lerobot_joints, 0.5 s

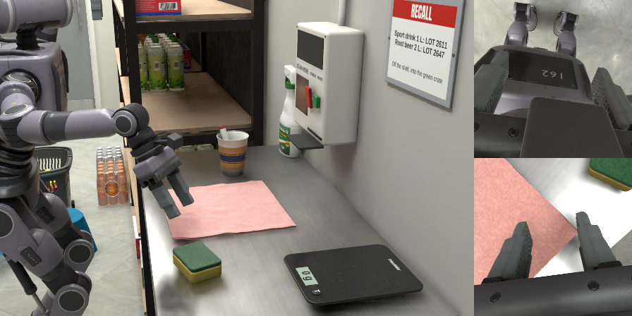R joints 69 81 -56 55 -101 70 8, 440 -745 75, 42 -24 -87, -58 -81 -6, 50. L joints 163 -6 -114 57 -14 110 -120, 279 -23 415, 0 0 -100, 0 -100 0, 94. Torso joints 347. Camera 346 -1802 562, 19 92 -34, 98 -21 -1
{"right_j1.pos": 69.1, "right_j2.pos": 81.5, "right_j3.pos": -56.1, "right_j4.pos": 54.7, "right_j5.pos": -100.5, "right_j6.pos": 70.0, "right_j7.pos": 8.1, "right_grip.pos": 53, "left_j1.pos": 163.1, "left_j2.pos": -5.8, "left_j3.pos": -114.5, "left_j4.pos": 57.0, "left_j5.pos": -13.8, "left_j6.pos": 110.1, "left_j7.pos": -119.8, "left_grip.pos": 100, "t1.pos": 347.4}

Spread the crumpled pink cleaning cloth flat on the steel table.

{"right_j1.pos": 71.0, "right_j2.pos": 77.3, "right_j3.pos": -51.9, "right_j4.pos": 36.5, "right_j5.pos": -87.7, "right_j6.pos": 74.7, "right_j7.pos": -42.0, "right_grip.pos": 53, "left_j1.pos": 163.1, "left_j2.pos": -5.8, "left_j3.pos": -114.5, "left_j4.pos": 57.0, "left_j5.pos": -13.8, "left_j6.pos": 110.1, "left_j7.pos": -119.8, "left_grip.pos": 100, "t1.pos": 347.4}
